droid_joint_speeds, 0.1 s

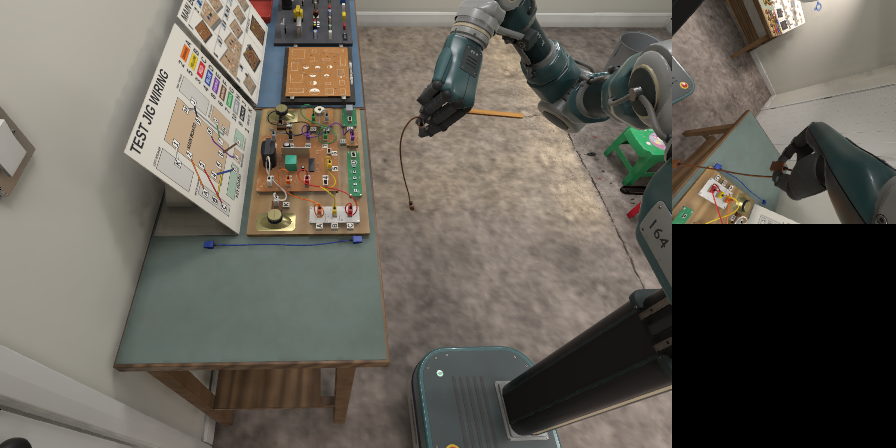R joints -19 44 52 135 -78 98 103, 315 -300 1095, 51 0 -86, 0 100 0, 3, tips 15 34 124, 16 59 125, 6 45 63, -10 42 56, -22 42 51. Torso joints 776. Base. Camera 482 216 1550, -3 -57 -82, -100 2 1

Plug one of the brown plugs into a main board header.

[-0.48, -0.29, 0.49, -0.22, 0.12, -0.01, -0.79, 1.00, 0.000, 0.000, 0.000, 0.000, 0.000, 0.000, 0.000, 0.000, 0.000, 0.000, 0.000, 0.000, 0.000, 0.000, 0.000, 0.005, 0.000, 0.000, 0.00]
